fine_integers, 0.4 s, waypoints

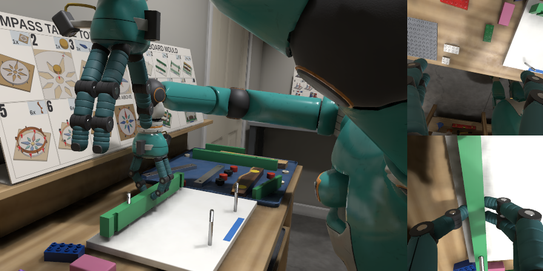R 567 -17 928, -2 0 -100, -98 21 2, 16, tips 0 -15 143, 12 17 145, -12 18 145. L 470 337 1149, 0 0 -100, 0 -100 0, 126, tips 0 75 145, 12 -74 147, -12 -74 147. Base. Camera 298 702 1218, 19 -96 -19, -98 -20 5
56711,-1730,92761,19692,-24298,-153,1558,0,-1483,14280,1152,1738,14500,-1151,1831,14482,47028,33673,114884,31411,21,4,12610,0,7513,14545,1152,-7407,14654,-1151,-7407,14654,0,0,0

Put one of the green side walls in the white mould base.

56618,-1712,91831,19673,-24280,-114,0,0,970,13002,1152,-514,13489,-1152,-261,13612,47017,33669,114889,31408,26,8,12610,0,7513,14545,1152,-7407,14654,-1151,-7407,14654,20,34,3
